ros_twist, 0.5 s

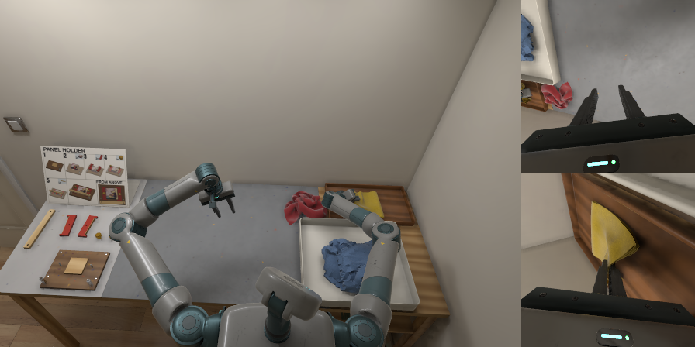R 881 -412 44, 54 -65 -53, -1 63 -78, 5. L 584 211 259, 17 -17 -97, -25 94 -21, 50. Base. Camera -287 39 1349, 71 3 -70, 5 -100 2

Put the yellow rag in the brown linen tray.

right_twist: {linear: {x: -0.002, y: -0.001, z: -0.002}, angular: {x: 0.03, y: 0.00, z: 0.00}}
right_gripper: {position: 0.003}
left_twist: {linear: {x: 0.000, y: 0.000, z: 0.000}, angular: {x: 0.00, y: 0.00, z: 0.00}}
left_gripper: {position: 0.050}
cmd_vel: {linear: {x: 0.000, y: 0.000}, angular: {z: 0.000}}
